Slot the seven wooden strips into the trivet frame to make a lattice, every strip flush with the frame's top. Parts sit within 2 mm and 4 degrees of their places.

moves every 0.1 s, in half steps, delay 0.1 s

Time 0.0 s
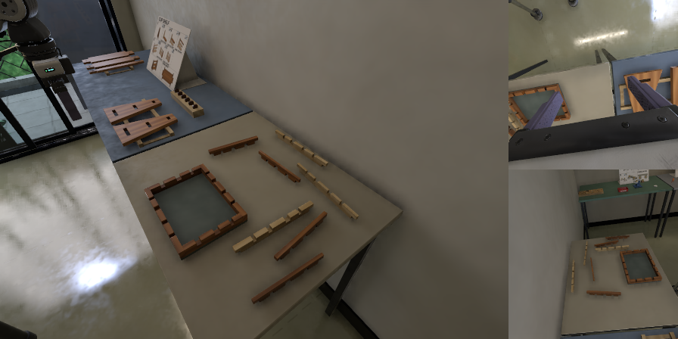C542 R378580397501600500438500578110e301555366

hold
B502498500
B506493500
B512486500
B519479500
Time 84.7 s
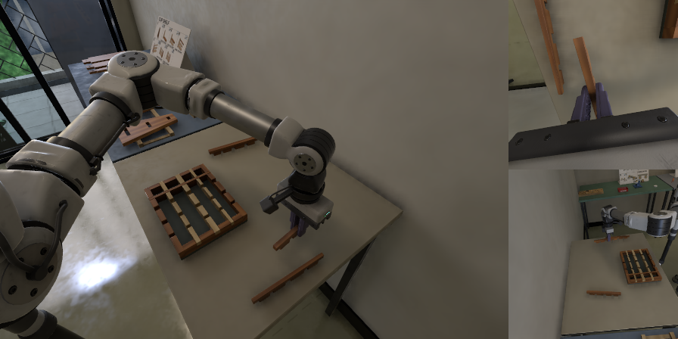C542 R520626336501600500433500575010e438550372

R424492524500504500500
R420500523
R420502523500504500500
R422500523500504502500
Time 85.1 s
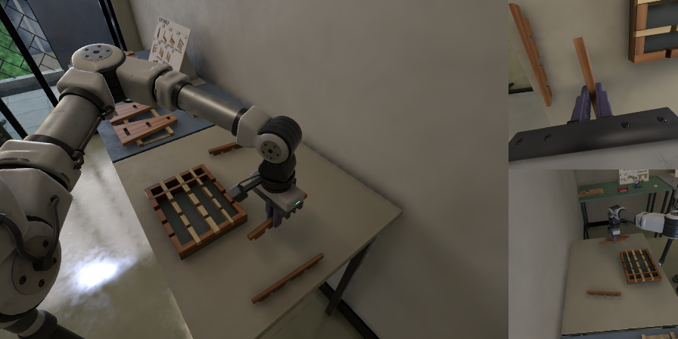C542 R505624340501600500435501576010e422548373

R424500524500504502500
R426500522
R426502522500504500500
R425500520
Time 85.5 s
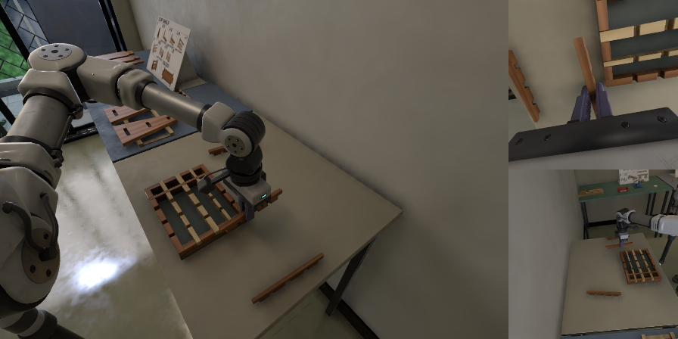C542 R490624345501600500437501577010e404547371

R423500519500504500500
R423498519
R422498521500504502500
R424498522
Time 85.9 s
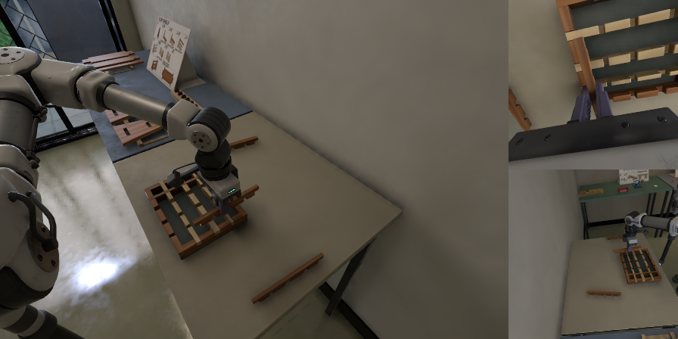C542 R474624349502600500439501579010e386547364

R426500522500504500500
R435502520
R444504517500502500500
R461512513
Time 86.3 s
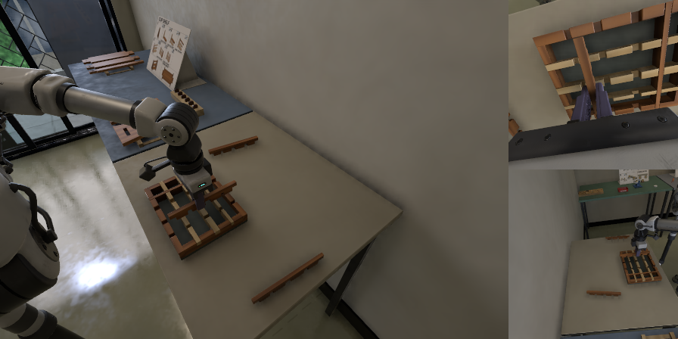C542 R458624353502600500441501581010e368547353

R476520509
R491522504
R498516502
hold
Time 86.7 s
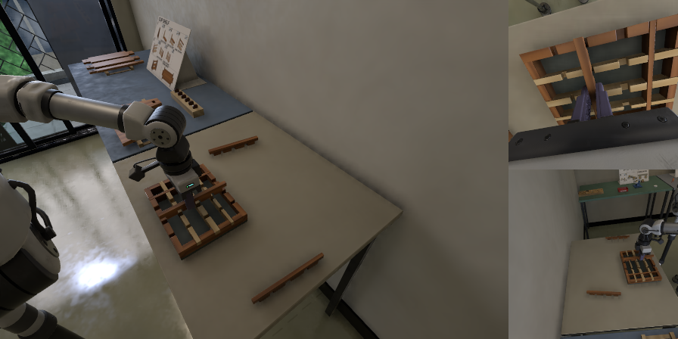C542 R453627355501600500441501581010e365548351

hold
R500500500
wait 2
R500502502500502500500
hold
R502504502
